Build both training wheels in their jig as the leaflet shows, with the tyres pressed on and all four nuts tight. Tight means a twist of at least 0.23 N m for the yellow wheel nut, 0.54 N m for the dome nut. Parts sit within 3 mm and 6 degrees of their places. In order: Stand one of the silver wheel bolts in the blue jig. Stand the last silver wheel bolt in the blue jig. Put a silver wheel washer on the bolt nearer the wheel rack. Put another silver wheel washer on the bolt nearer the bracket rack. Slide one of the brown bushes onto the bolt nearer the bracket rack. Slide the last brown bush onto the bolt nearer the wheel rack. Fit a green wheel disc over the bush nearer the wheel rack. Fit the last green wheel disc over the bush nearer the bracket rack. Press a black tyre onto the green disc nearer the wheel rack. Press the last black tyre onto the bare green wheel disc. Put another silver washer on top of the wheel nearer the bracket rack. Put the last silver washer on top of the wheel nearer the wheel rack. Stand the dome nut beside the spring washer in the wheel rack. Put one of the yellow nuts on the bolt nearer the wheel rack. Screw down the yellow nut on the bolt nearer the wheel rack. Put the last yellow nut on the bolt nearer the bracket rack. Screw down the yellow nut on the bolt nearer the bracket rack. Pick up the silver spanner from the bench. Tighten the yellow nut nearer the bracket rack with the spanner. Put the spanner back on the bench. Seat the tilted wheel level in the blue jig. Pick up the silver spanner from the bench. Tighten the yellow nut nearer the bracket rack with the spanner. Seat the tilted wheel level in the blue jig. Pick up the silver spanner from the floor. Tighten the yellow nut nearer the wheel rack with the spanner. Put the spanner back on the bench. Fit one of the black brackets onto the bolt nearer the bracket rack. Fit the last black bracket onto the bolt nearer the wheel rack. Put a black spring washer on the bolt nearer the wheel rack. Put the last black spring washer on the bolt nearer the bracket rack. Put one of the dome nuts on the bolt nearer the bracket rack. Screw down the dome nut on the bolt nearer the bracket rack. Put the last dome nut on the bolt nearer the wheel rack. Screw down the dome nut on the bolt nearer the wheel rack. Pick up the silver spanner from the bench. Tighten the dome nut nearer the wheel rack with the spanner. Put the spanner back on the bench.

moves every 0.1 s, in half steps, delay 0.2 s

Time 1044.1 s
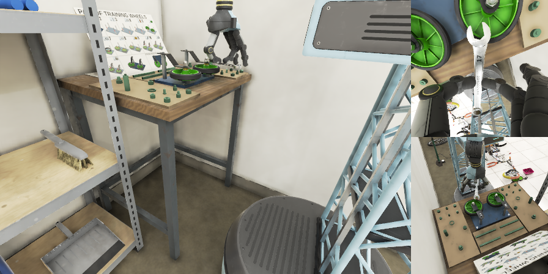C529 R520528461503600500589497546010t500481659i530594676m500514660r470595676e534357412

hold
R498500502
R500498498500500500500
hold
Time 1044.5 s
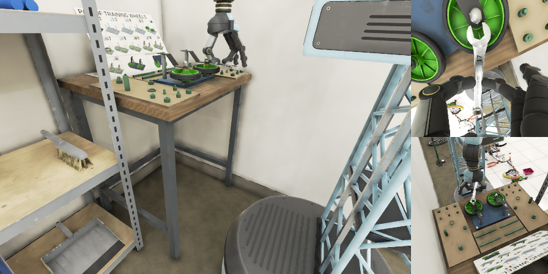C529 R519529465504600500590497543009t500481659i530594676m500514661r470595676e533358413

hold
R495500505503500495500
R490500510506500491500
R488500508
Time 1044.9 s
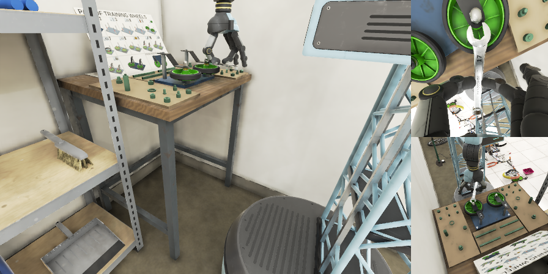C529 R519529465504600500590497543009t500481659i530594676m500514661r470595676e531358413

hold
hold
hold
hold
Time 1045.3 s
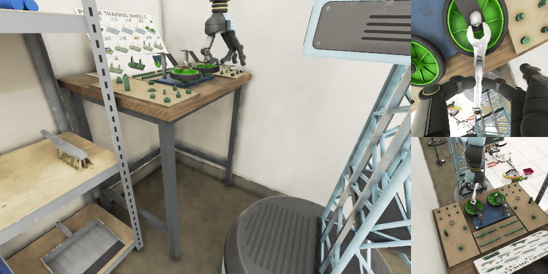C529 R518529466507600502590492543009t500481659i530594676m500514661r470595676e528359411

hold
R495498503
R492498509
R490500510
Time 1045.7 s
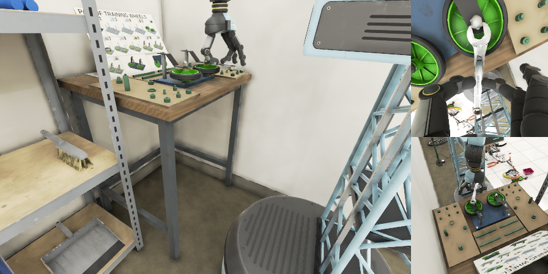C529 R518529466508600502590492543009t500481659i530594676m500514661r470595676e528360411

R492500509
R495500505
hold
hold
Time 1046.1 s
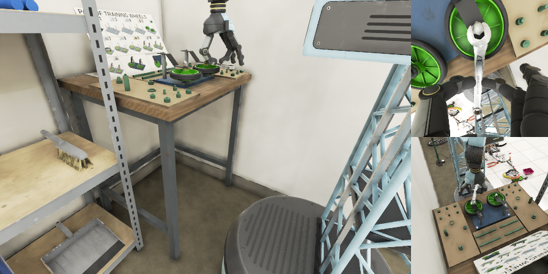C529 R516530468508600502590492543009t500481659i530594676m500514661r470595676e527360411

R500498500
hold
hold
hold
R491498496500512500500
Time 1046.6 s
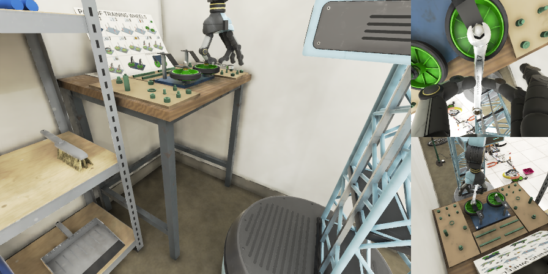C529 R516530468508600502590492543009t500481659i530594676m500514661r470595676e527360411

R485498495500522500500
R487500495500518500500
hold
hold
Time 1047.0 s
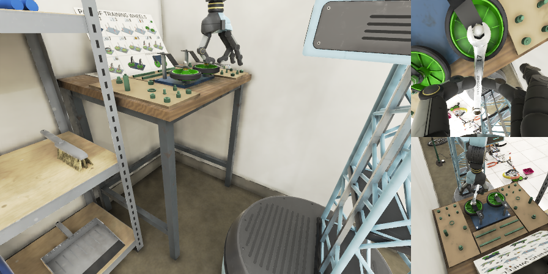C529 R514529468508600501594492533009t500481659i530594676m500514661r470595676e525361410

hold
R491498496500512500500
R483498493500522500500
R485498495500518500500
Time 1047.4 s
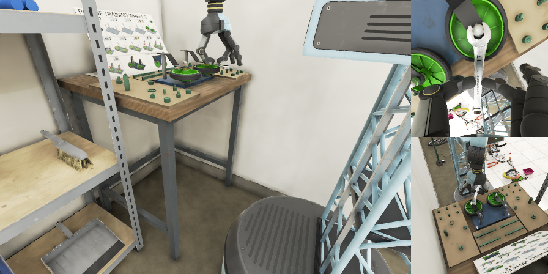C529 R513529467508600501595492531009t500481659i530594676m500514661r470595676e524361409

hold
hold
R490500498500512500500e496502499
R482500496500522500500
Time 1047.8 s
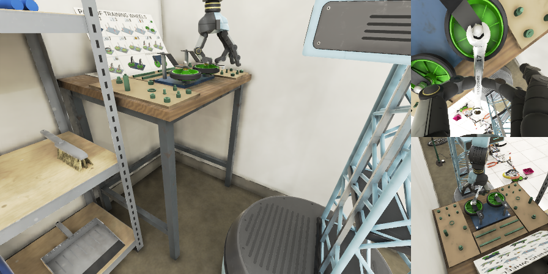C529 R512529467508600500597492523010t500481659i530594676m500514661r470595676e522362408

R484500497500518500500
R492498498
hold
hold
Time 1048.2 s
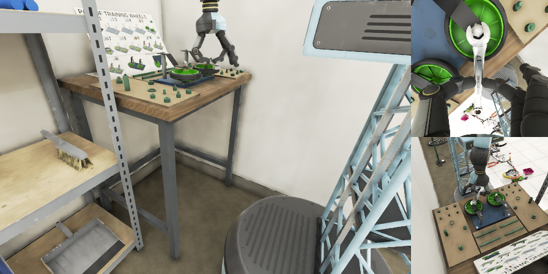C529 R509530466508600499599492513010t500481659i530594676m500514661r470595676e521363407

R490498498500512500500
R482498498500522500500
R484500499500518500500
hold
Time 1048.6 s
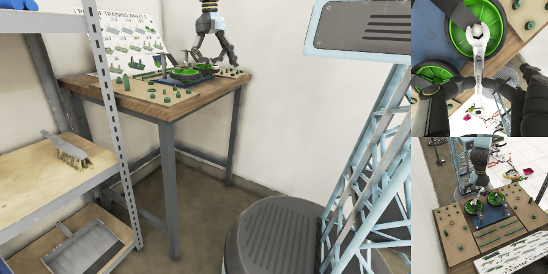C529 R508529466508600499600492506010t500481659i530594676m500514661r470595676e519363406

hold
hold
R490498500502508500500
R486498499502514500500
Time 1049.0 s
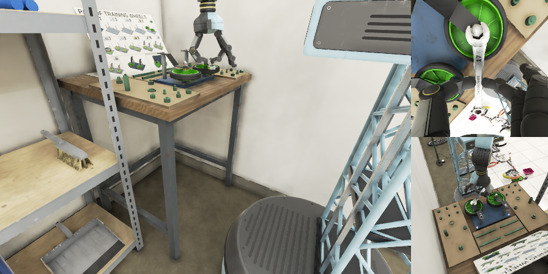C529 R507530466508600498600492503010t500481659i530594676m500514661r470595676e518364406

R486498499500512500500
hold
hold
hold
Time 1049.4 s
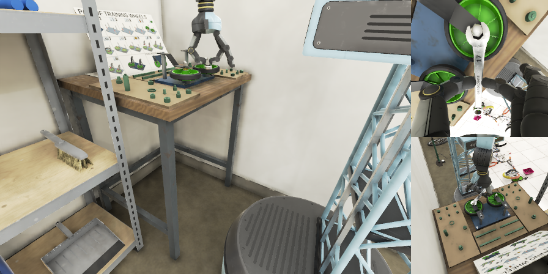C529 R505530465508600498600492496010t500481659i530594676m500514661r470595676e517365405

R492498500502508500500
R485498501502516500500
hold
Rt500507495m500489494
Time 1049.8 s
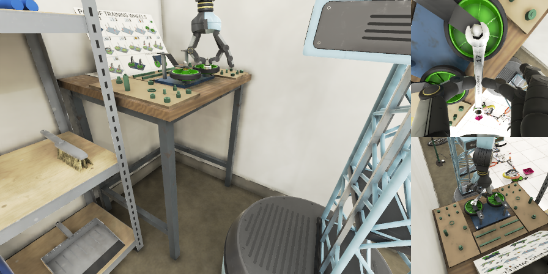C529 R504529465508600498599492491010t500481659i530594676m500514661r470595676e516365404

R498498502500502502500
hold
hold
R492498500500506500500
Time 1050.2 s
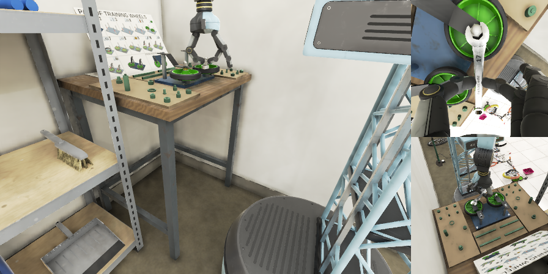C529 R504529466508600497599492489010t500481659i530594676m500514661r470595676e516365404

R489498502500512500500
R489500502
hold
R494498501
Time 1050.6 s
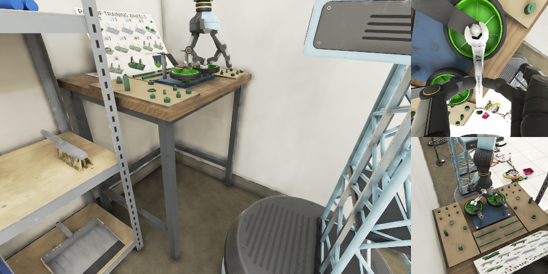C529 R503530466508600497598492484010t500482659i530594676m500515661r470595676e515366404

hold
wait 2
R494498501502504500500
R489498502502508500500
hold
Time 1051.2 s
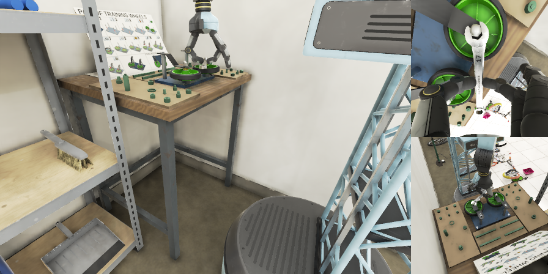C529 R503529466508600497598492483010t500482659i530594676m500515661r470595676e514366404

hold
hold
R500498500502494502500
R506498499500488500500
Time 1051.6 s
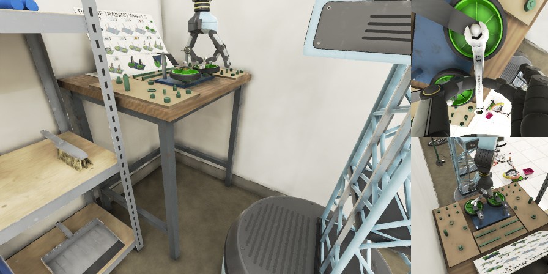C529 R502529466508600497598492480010t500482659i530594676m500515661r470595676e514366403

R513498498500484500500
R512498500500484500500
R510498500
R504498501502496500500
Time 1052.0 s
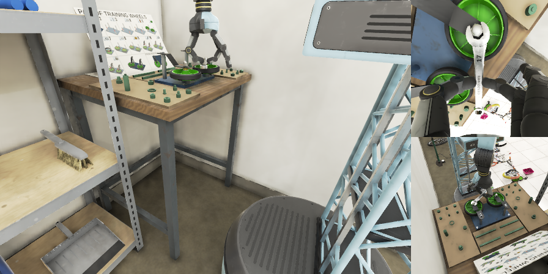C529 R504529466508600497599492490010t500481659i530594676m500514661r470595676e516365404

hold
hold
R502498500500498502500
R504500499500496502500
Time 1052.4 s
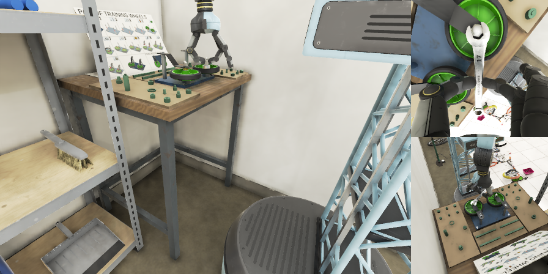C529 R504529466508600498599492492010t500481659i530594676m500514661r470595676e516365404

R508500500502496502500
R508500500502496502500
R504498499
hold
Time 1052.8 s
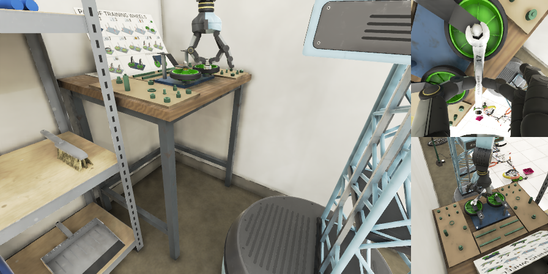C529 R505530466506600499600494495010t500481659i530594676m500514661r470595676e518364405

hold
R500498500
hold
R502498500500498500500
R506500501500494500500
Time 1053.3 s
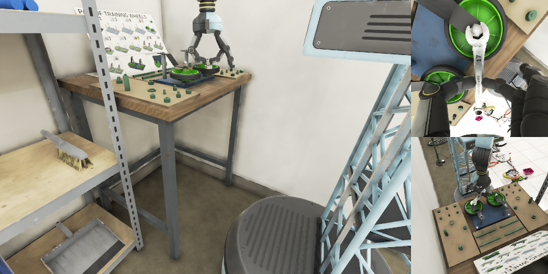C529 R506529466506600499600494495010t500481659i530594676m500514661r470595676e518364405

R506500501500494500500
hold
hold
R502498500
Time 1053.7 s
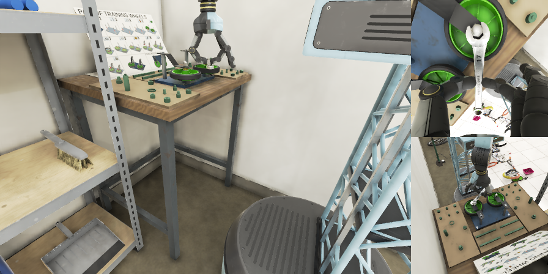C529 R506530466506600499600494499010t500481659i530594676m500514661r470595676e519363406

hold
hold
hold
R502496498500498500500
R502494498
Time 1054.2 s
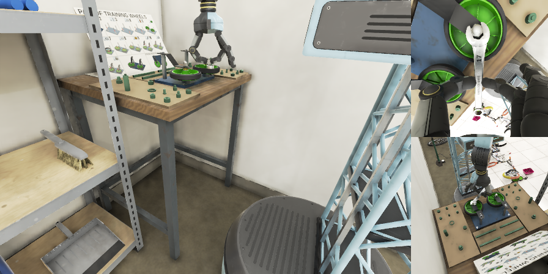C529 R506529466506600499600494499010t500481659i530594676m500514661r470595676e519363406

R502492500500498500500
R500492500500498500500
hold
hold
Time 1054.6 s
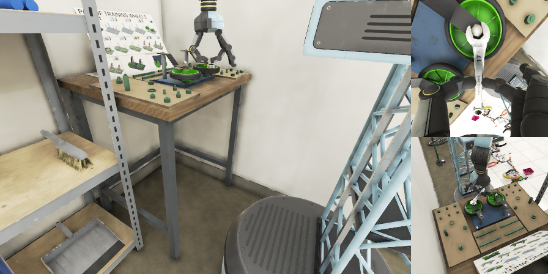C529 R507528466506600499600494501010t500481659i530594676m500514661r470595676e520363406

hold
R500494500
R501488496
R507488473500500498500
R515492454499500496500
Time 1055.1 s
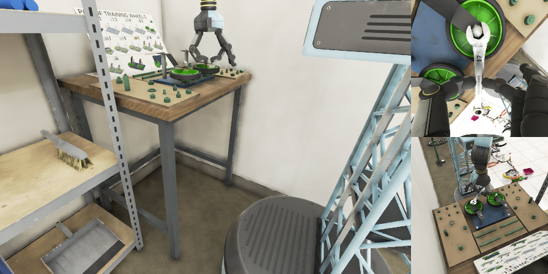C529 R507528466506600499600494501010t500481658i530594676m500514661r470595676e520362405

R514496460
R506496483500500498500
R500498500
hold
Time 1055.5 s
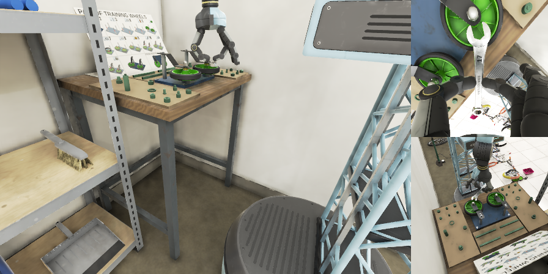C529 R509526459508600499600492501010t500481658i530594676m500514661r470595676e521360400

hold
R499502494500510500500
R501504486500520500500
R502504482500526500500
